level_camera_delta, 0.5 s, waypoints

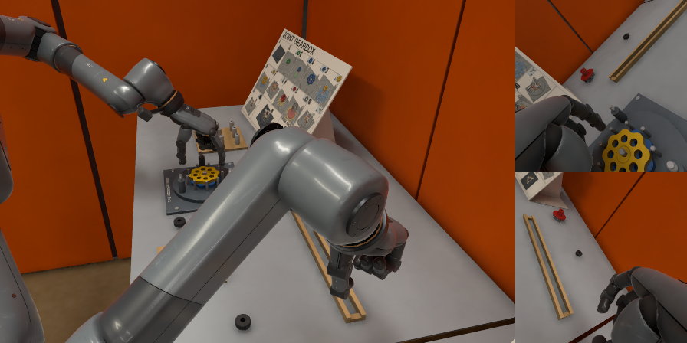R 127 397 387, 0 100 0, 68 0 73, 15, tips 17 24 108, 26 68 109, 6 44 75, -13 40 67. L -131 488 863, 1 100 4, -100 1 -4, 51, tips 17 0 124, 28 -92 125, 6 -43 74, -13 -40 66. Base. Camera 559, 0 52 85, 100 0 0

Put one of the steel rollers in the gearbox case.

R500500500500500500501i500499500m500500499r500500500 L487503680496512501501t500499500i500500500m500500500r500500500 B500500500
